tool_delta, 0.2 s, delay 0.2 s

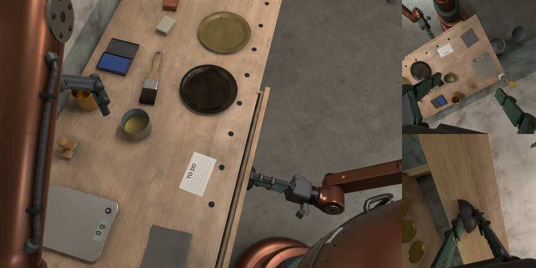R 202 1065 317, -96 0 28, 0 -100 0, 32. L -224 489 230, 0 100 0, -88 0 -48, 138. Camera 1113, 2 91 41, 100 -2 0

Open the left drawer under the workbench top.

R500501389500500500468 L500500500500500500500
